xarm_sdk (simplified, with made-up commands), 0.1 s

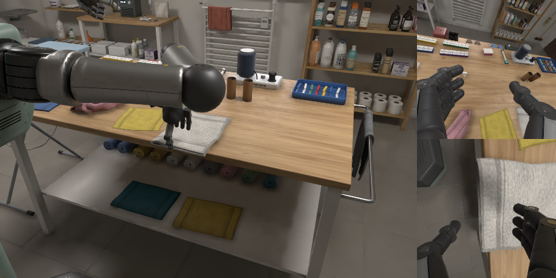R 463 -347 902, 24 11 -96, 97 2 25, 87, tips 0 -53 145, 23 52 147, 0 52 147, -23 52 147. L 737 76 1246, 81 -20 -55, -10 -97 20, 76, tips 0 48 145, 23 -46 147, 0 -46 147, -23 -46 147. Camera -398 -818 1466, 80 32 -51, 37 -93 -1
right.set_servo_cartesian([463.3, -347.1, 901.6, 165.5, -5.6, 92.9])
right.set_gripper_position(587)
right.move_thumb(0.0, -53.2, 144.9)
right.move_index(23.0, 51.7, 147.0)
right.move_middle(0.0, 51.6, 147.0)
right.move_ring(-23.0, 52.1, 146.8)
left.set_servo_cartesian([737.4, 76.1, 1246.0, 160.0, -54.4, 10.6])
left.set_gripper_position(510)
left.move_thumb(0.0, 47.8, 145.1)
left.move_index(23.0, -45.7, 146.6)
left.move_middle(0.0, -45.6, 146.8)
left.move_ring(-23.0, -45.7, 146.8)

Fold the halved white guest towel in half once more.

right.set_servo_cartesian([468.5, -342.3, 904.4, 165.6, -4.1, 91.9])
right.set_gripper_position(591)
right.move_thumb(0.0, -53.6, 144.9)
right.move_index(23.0, 52.0, 147.0)
right.move_middle(0.0, 51.9, 147.0)
right.move_ring(-23.0, 52.5, 146.8)
left.set_servo_cartesian([737.5, 76.4, 1245.5, 160.0, -54.4, 10.6])
left.set_gripper_position(509)
left.move_thumb(0.0, 47.5, 145.1)
left.move_index(23.0, -45.2, 146.6)
left.move_middle(0.0, -45.4, 146.8)
left.move_ring(-23.0, -45.4, 146.8)
